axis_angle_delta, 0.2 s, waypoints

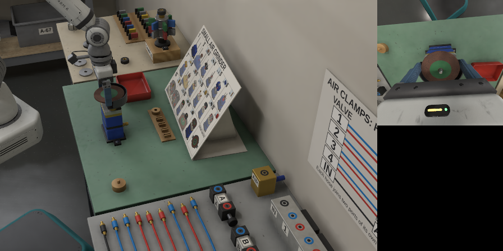R 326 -249 170, 0 0 -100, 48 88 0, 98. Base. Camera -528 -1378 1128, 59 52 -62, 67 -74 1

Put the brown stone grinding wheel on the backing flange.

position: 0.0 0.0 0.0; gripper: 11.0
base: 0.0 0.0 0.0
